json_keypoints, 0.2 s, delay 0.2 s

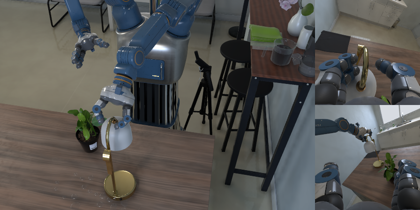R 454 -169 1237, 85 52 -7, 44 -78 -43, 115, tips 0 -72 116, 15 70 117, -15 70 117. L 822 35 1246, 79 -13 -59, 8 -95 31, 32, tips 0 27 113, 15 -27 116, -15 -27 116. Camera 1478 321 1942, -73 -15 -67, -20 98 0
{"right": {"points": [351.9, -231.7, 1245.4, 423.9, -116.4, 1266.2, 483.8, -221.8, 1207.7], "thumb": [0.0, -71.6, 115.8], "index": [15.3, 70.4, 117.4], "middle": [-15.3, 70.4, 117.4]}, "left": {"points": [726.9, 50.3, 1316.9, 824.2, 10.3, 1253.7, 820.2, 59.3, 1237.6], "thumb": [0.0, 26.9, 113.5], "index": [15.2, -27.5, 115.6], "middle": [-15.2, -27.5, 115.6]}}

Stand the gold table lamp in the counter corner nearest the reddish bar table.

{"right": {"points": [351.9, -231.7, 1245.4, 423.9, -116.3, 1266.2, 483.9, -221.7, 1207.7]}, "left": {"points": [730.4, 50.0, 1314.0, 828.0, 8.8, 1251.4, 823.9, 60.0, 1234.7], "thumb": [0.0, 30.6, 116.0], "index": [15.2, -28.9, 117.1], "middle": [-15.2, -28.9, 117.2]}}
